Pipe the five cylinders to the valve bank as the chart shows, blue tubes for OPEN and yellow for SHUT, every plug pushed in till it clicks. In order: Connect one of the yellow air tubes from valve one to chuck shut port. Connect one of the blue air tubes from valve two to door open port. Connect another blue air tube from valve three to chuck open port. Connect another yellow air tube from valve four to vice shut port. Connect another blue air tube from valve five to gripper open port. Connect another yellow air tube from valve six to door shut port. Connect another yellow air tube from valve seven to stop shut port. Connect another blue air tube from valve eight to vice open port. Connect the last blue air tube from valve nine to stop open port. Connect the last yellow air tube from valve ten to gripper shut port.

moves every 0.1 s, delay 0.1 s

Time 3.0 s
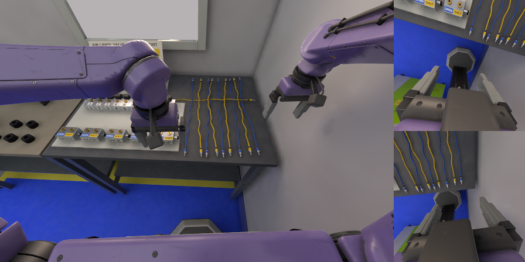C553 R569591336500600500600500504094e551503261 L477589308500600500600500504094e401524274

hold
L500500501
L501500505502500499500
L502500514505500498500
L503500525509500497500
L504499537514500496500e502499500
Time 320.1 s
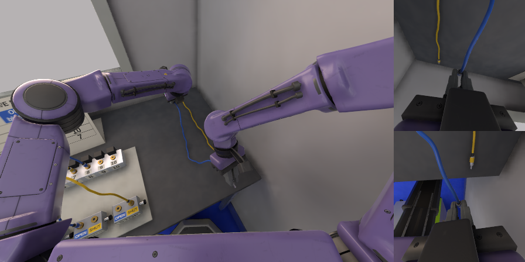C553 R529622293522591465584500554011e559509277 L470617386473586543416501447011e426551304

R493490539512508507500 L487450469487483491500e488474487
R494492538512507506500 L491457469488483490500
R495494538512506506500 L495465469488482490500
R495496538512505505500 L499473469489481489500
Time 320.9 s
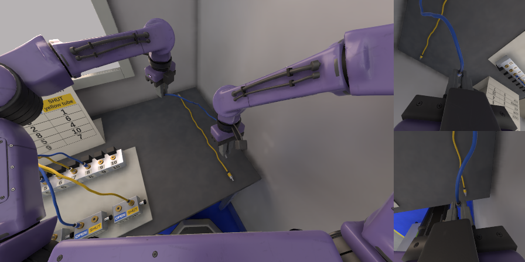C553 R525619317505599487591501542011e562509276 L465594367484598513443501418011e419537296

R497500537511502504500 L509493471492479487500e485495491
R498499537511502504500 L509493471493479487500
R497499536510502504500 L509493471494479487500
R497499536510502504500 L509493472495480487500
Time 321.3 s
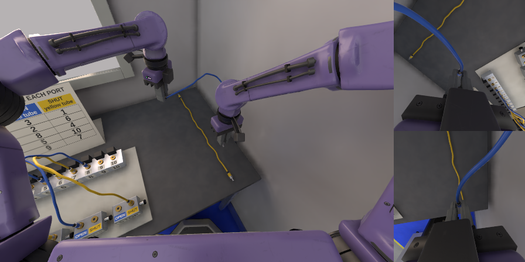C553 R524619329500600498592501540011e562510279 L468591358496600502463501407011e415535293

R497500537510502504500 L510493473496480486500
R498500537510502504500 L510492474497480486500
R497499537511501504500 L509492474498480486500
R498499537511502504500 L509491475499480486500
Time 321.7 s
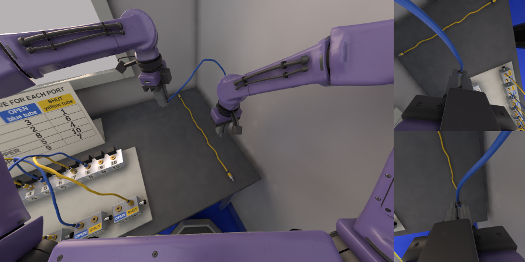C553 R523619341496600509592501538011e561512282 L471589349511599499485501401011e408532288

R498500536511501504500 L508491475499480486500
R499499532510502504500 L508492477500482487500e475502481
R499500526508501503500 L507493481500485489500
R499499518506501502500 L505495487500490492500
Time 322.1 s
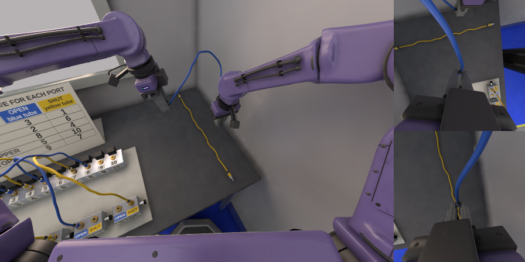C553 R522619353491598520593501537011e561514285 L474586341526597503507501400011e399531281

L503497493500494496500
hold
hold
hold
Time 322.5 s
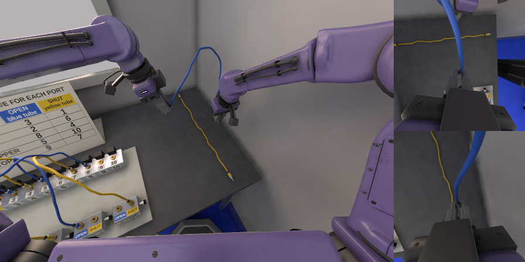C553 R522619358490596525593501536011e560515286 L475585338532595506517500401011e396532278

hold
B499500501
B497500508
B493500519
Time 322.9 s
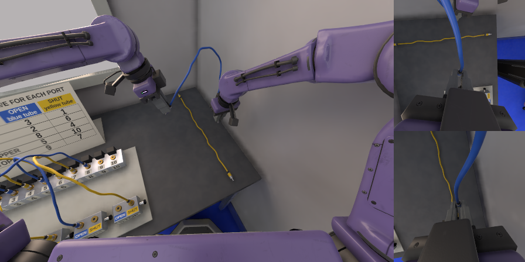C553 R522619358490596525593501536011e560515285 L475585338532595506517500401011e396532278

R499500499 L499499498 B489500533
R498499498 B484499545
R497499498 L497499497 B480499556
B477499564
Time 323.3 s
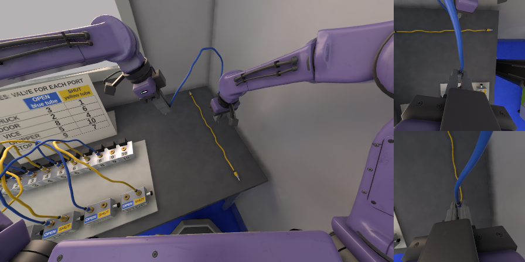C553 R522619357490596525593501536011e561515285 L475585337532595506517500401011e397532281

R499499499 B475498571
B473498578
B471498581
R499499499 L499499499 B470498581
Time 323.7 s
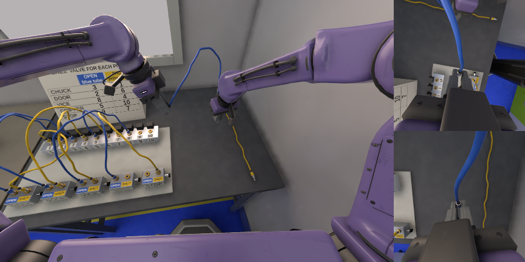C553 R522619358490596525593501536011e562515285 L475585337532595506517500401011e397532282

B471498582
B472498580
B473498575
B475498567
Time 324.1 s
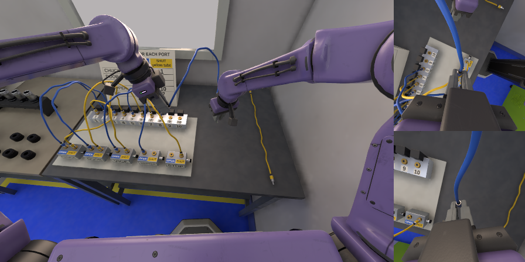C553 R521619358490596525593500536011e562515286 L475585338532595506517500401011e397532282

R502500500 L502500500 B479498558
B483499548
B487499537
B491499525
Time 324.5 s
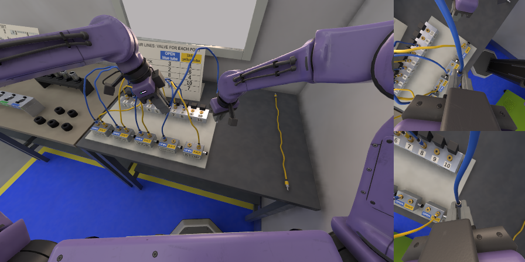C553 R522619358490596525593500536011e561515286 L475585338532595506517501401011e396532280

R502501501 L502501502 B495499513
R502500501 L502500501
hold
R502500501 L502500501
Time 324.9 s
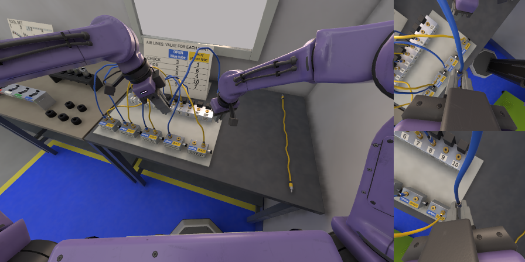C553 R522619358490596525593500536011e560515286 L475585338532595506517500401011e396532278

hold
R500500499
hold
hold
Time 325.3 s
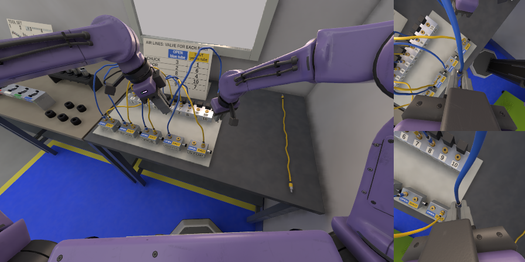C553 R522619358490596525593501536011e560515286 L475585338532595506517500401011e396532278

hold
R498501506502498501500 L503505499500497498500 B500500500
R495502513505495502500 L506511498501494495500
R490503525508491504500 L510520496502489491500
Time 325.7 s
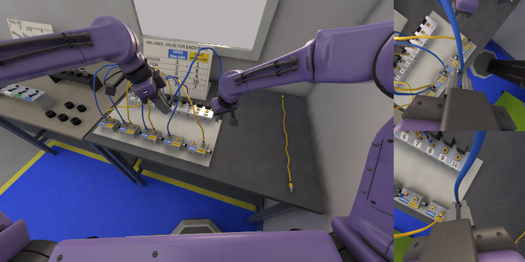C553 R522619358489596526593501537011e560515286 L476586338533594506518500402011e396532278

R486504534511487505500 L513527496503485489500
R484504540513485506500 L516531496504482487500
R484503541514485507500 L518533496505481486500
R484502541514485509500 L518534497506481486500
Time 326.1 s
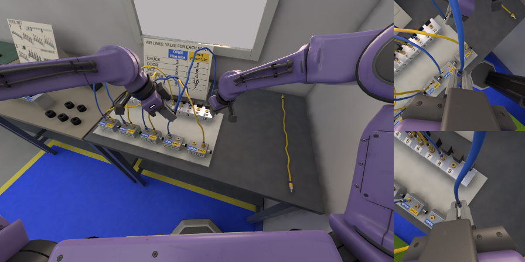C553 R517620369480592534587501550011e563519291 L480594337542590516534500406011e392534276

R484502540514485510500 L518535498507481486500e496503498
R484502538515486511500 L518536500508481486500e505496502
R484503536515489511500 L518538503508481487500e516487506
R484504531514492511500 L518538505508484488500e524486512
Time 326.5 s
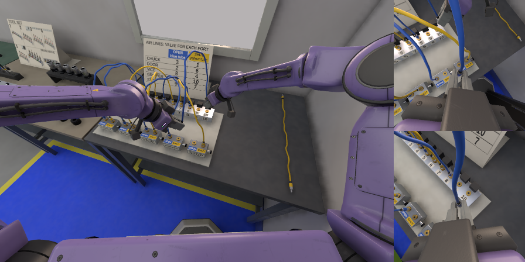C553 R512621382464583543578501563011e569528299 L486606337549581533554501416011e391535276

R483506527513494511500 L518538505507487489500e515506521
R482510524510496509500 L518538506506491491500e506529529
R480515524507498506500 L518540508504494494500e502543533
R480520521 L515539510e504545531
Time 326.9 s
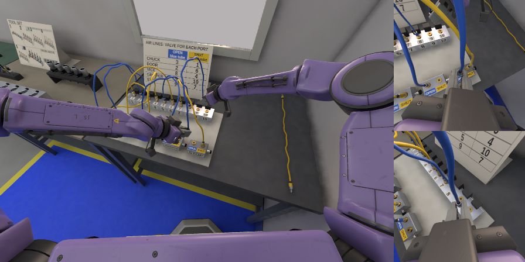C553 R506624391452572550573501568011e574538304 L491618339552572545566500425011e396535282

R482524517 L512538510e505540526
R488524510 L508532506e505534519
R494521505 L505526503e503526513
R498515501 L502517501
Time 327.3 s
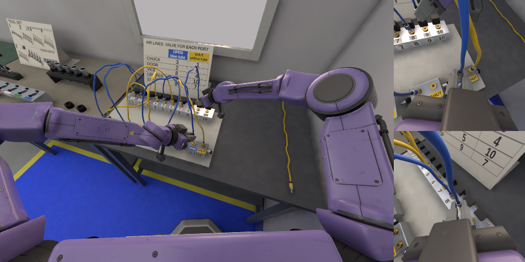C553 R501631396451571551573501568011e570547309 L495630341553571547567500426011e398548290

hold
hold
hold
hold
